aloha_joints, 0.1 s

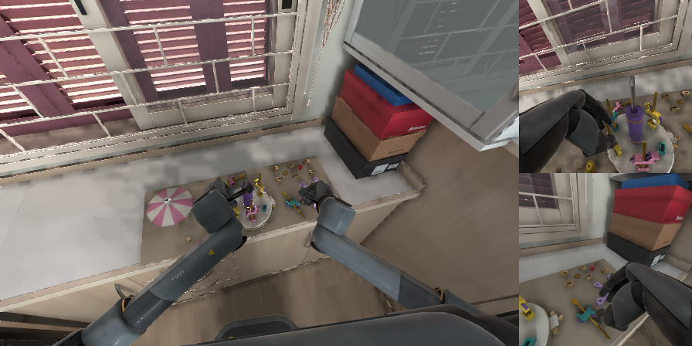R joints -8 43 -37 116 -14 -58 111, 501 -213 112, 35 36 -87, 73 -68 1, 22, tips 16 28 124, 25 66 125, 6 66 125, -13 40 67. L joints 7 23 -50 116 -15 -79 93, 494 38 158, 18 -33 -93, -88 -48 0, 17, tips 17 -30 123, 25 -64 124, 6 -64 124, -13 -40 66. Torso joints 732. Base. Camera 126 -9 731, 63 -7 -78, -12 -99 0
[0.128, 0.396, -0.866, 2.021, -0.270, -1.383, 1.618, 0.18, 0.017, -0.030, 0.123, 0.025, -0.064, 0.124, 0.006, -0.064, 0.124, -0.013, -0.040, 0.066, -0.133, 0.751, -0.640, 2.032, -0.249, -1.004, 1.934, 0.23, 0.016, 0.028, 0.124, 0.025, 0.066, 0.125, 0.006, 0.066, 0.125, -0.013, 0.040, 0.067, 0.732, 0.000, 0.000, 0.000]

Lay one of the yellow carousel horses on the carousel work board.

[0.128, 0.396, -0.867, 2.020, -0.271, -1.381, 1.619, 0.14, 0.017, -0.032, 0.123, 0.025, -0.062, 0.124, 0.006, -0.063, 0.124, -0.013, -0.040, 0.065, -0.129, 0.752, -0.636, 2.034, -0.235, -1.003, 1.923, 0.23, 0.017, 0.028, 0.124, 0.025, 0.067, 0.125, 0.006, 0.066, 0.125, -0.013, 0.040, 0.067, 0.731, 0.000, 0.000, 0.000]
